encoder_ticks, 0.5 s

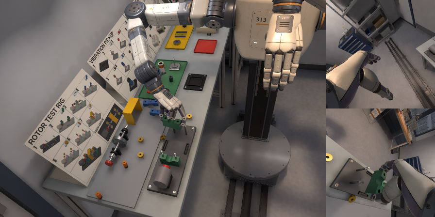R joints -27 90 13 118 111 -43 -75, 441 -338 133, 35 -5 -94, 14 99 0, 72, tips 15 4 125, 23 91 125, 6 91 125, -10 43 56, -22 41 51. L joints 107 12 -60 92 70 -115 70, 507 -7 487, 0 0 -100, -100 0 0, 96, tips 15 12 123, 21 -106 124, 4 -106 125, -13 -107 122, -28 -104 102. Torso joints 747. Base. Camera 1068 -37 948, -61 -32 -73, -30 94 -16
1741,3070,2196,3388,3307,1556,1199,72,15,4,125,23,91,125,6,91,125,-10,43,56,-22,41,51,3270,2181,1370,3090,2839,737,2846,96,15,12,123,21,-106,124,4,-106,125,-13,-107,122,-28,-104,102,747,0,0,2048

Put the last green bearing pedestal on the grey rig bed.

1748,2979,2237,3420,3283,1434,1140,57,17,40,120,22,73,125,6,74,123,-10,43,56,-21,41,51,3270,2180,1369,3090,2839,736,2846,96,15,12,123,21,-106,124,4,-106,125,-13,-107,122,-28,-104,102,747,0,0,2048
